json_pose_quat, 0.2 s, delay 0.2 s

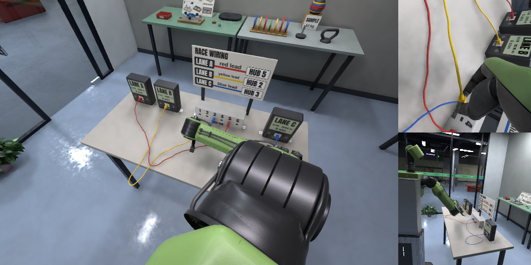R 374 -499 119, -33 -68 -66, 93 -10 -36, 2, tips 15 35 124, 16 60 125, 6 45 63, -10 43 56. Base. Head -54 52. Camera 89 -61 770, 36 -50 -78, -81 -58 0
{"arm": {"position": [0.374, -0.499, 0.119], "rotation": [0.127, 0.627, 0.660, -0.394], "gripper": 0.002, "thumb": [0.015, 0.035, 0.124], "index": [0.016, 0.060, 0.125], "middle": [0.006, 0.045, 0.063], "ring": [-0.010, 0.043, 0.056]}, "base": [0.000, 0.000, 0.000], "head": [-0.948, 0.901]}

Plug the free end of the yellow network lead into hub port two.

{"arm": {"position": [0.376, -0.500, 0.116], "rotation": [0.126, 0.627, 0.660, -0.394], "gripper": 0.000, "thumb": [0.016, 0.047, 0.120], "index": [0.018, 0.048, 0.121], "ring": [-0.010, 0.042, 0.056]}, "base": [0.046, -0.003, -0.137]}
